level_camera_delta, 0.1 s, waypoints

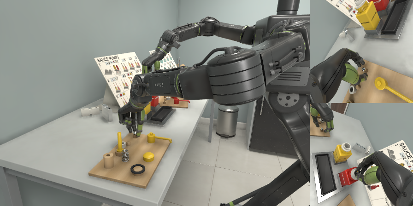R -17 209 1008, 0 100 0, -92 0 -39, 4, tips 16 35 125, 23 56 126, 6 53 126, -10 43 56, -22 42 51. L -71 335 706, 0 100 0, 54 0 -84, 28, tips 15 -26 124, 23 -69 125, 6 -69 125, -10 -40 66, -22 -39 59. Base. Camera 372, 0 31 95, 100 0 0

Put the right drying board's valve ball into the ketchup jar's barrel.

R500500500500501500496t501509497i499493497m500498499r500499500l501499500 L500501500500500500499t500499499i500502500m500502500r500500499l501499500 B500501500
